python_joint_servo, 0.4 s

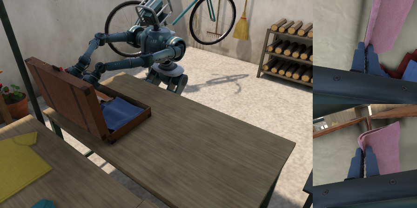R joints 100 15 -112 53 -111 39 -35, 771 -127 165, 80 5 -60, -60 -3 -80, 6. L joints 95 3 -104 46 57 -52 -26, 760 51 161, 79 5 -61, -60 -3 -80, 4. Torso joints 274. Base. Camera 1417 1344 1013, -59 -58 -56, -69 72 -2
right.servo_j([1.743, 0.262, -1.963, 0.934, -1.945, 0.680, -0.614])
right.gripper.move(0.006)
left.servo_j([1.665, 0.048, -1.815, 0.804, 0.997, -0.908, -0.455])
left.gripper.move(0.004)
torso.move(0.274)
base.move(0.000, 0.000, 0.000)

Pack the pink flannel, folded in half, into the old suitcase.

right.servo_j([1.639, 0.166, -1.968, 0.716, -1.996, 0.552, -0.623])
right.gripper.move(0.007)
left.servo_j([1.570, -0.065, -1.822, 0.539, 0.944, -0.754, -0.502])
left.gripper.move(0.001)
